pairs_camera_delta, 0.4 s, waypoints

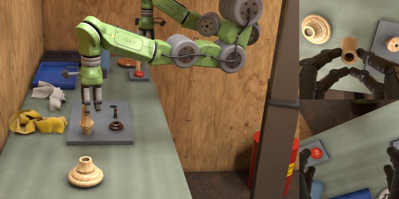R -19 -244 1959, -4 92 38, -24 36 -90, 126, tips 18 -74 147, 18 74 147, -18 74 147, -18 -74 147. L -188 30 1347, -4 92 38, -25 -38 89, 21, tips 19 19 146, 18 -19 147, -18 -6 143, -18 7 143. Base. Camera 735, 4 -92 -38

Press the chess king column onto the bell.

R: position x=+0 y=+0 z=+0 | L: position x=+8 y=+43 z=-73 rotation rx=+0.1 ry=-6.5 rz=-2.7 grip=-15 thumb thumb_x=+0 thumb_y=-11 thumb_z=-4 index index_x=+0 index_y=+15 index_z=-6 middle middle_x=+0 middle_y=+2 middle_z=+0 ring ring_x=+0 ring_y=-1 ring_z=-1 | base forward=+0 left=+0 turn_left=+0.0
